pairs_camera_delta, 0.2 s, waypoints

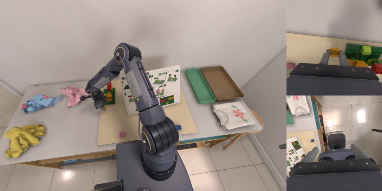R 397 187 292, 0 57 82, 14 81 -57, 110. L -290 82 874, 0 57 82, -15 -81 56, 31. Base. Head 82 55. Camera 832, 0 -57 -82

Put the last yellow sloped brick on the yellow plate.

R: position x=+0 y=+0 z=+0 rotation rx=+0.1 ry=+0.0 rz=+0.0 | L: position x=+0 y=-8 z=-5 rotation rx=-0.1 ry=-5.4 rz=-7.8 grip=-30 | base forward=+0 left=+0 turn_left=+0.0
